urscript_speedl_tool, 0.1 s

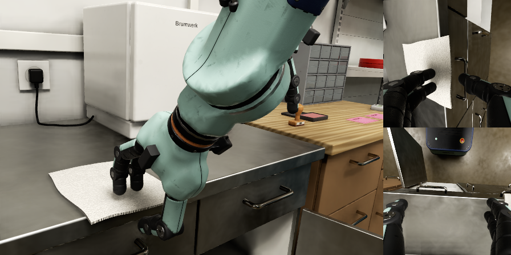R 160 112 646, 0 100 0, -77 0 -63, 152, tips 0 -92 177, 15 90 178, -15 90 178. L -67 235 449, -40 78 49, 49 63 -60, 44, tips 0 34 176, 15 -33 178, -15 -33 178. Camera 247, 1 24 97, 100 -6 0

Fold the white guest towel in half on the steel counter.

speedl(in_tool([0.000, 0.000, 0.000, 0.00, 0.00, 0.00]), a=5) # right
rq_move(0) # right
set_thumb([0.000, 0.000, 0.000]) # right
set_index([0.000, 0.000, 0.000]) # right
set_middle([0.000, 0.000, 0.000]) # right
speedl(in_tool([-0.011, -0.026, 0.040, 0.12, -0.05, 0.01]), a=5) # left
rq_move(185) # left
set_thumb([0.000, 0.020, 0.002]) # left
set_index([0.000, -0.012, 0.003]) # left
set_middle([0.000, 0.000, 0.000]) # left
